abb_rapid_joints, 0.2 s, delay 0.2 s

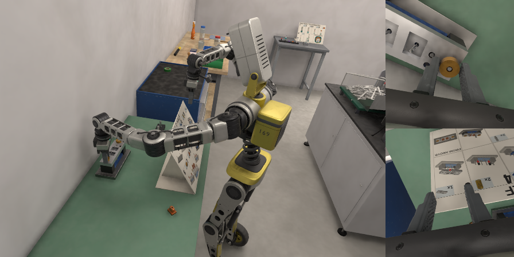R joints 120 15 -98 99 -61 85 -124, 366 4 302, 0 0 -100, -42 91 0, 44. L joints 72 51 -72 55 -101 87 -137, 532 451 99, 0 0 -100, -65 76 0, 31. Torso joints 486. Base. Camera -248 1038 910, 41 -73 -55, -83 -54 9
T_ROB_R: MoveAbsJ [120.2,14.5,-98.4,99.2,-61.1,85.4,-123.7], vmax, fine, tool0;
T_ROB_R: g_MoveTo 43.7;
T_ROB_L: MoveAbsJ [72.5,51.2,-71.6,54.9,-101.4,87.3,-137.2], vmax, fine, tool0;
T_ROB_L: g_MoveTo 31.0;
Set_torso [485.8];
Set_base [0.0,0.0,0.0];

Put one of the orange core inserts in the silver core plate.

T_ROB_L: MoveAbsJ [72.7,51.5,-71.8,55.4,-101.5,87.6,-138.2], vmax, fine, tool0;
T_ROB_L: g_MoveTo 41.0;
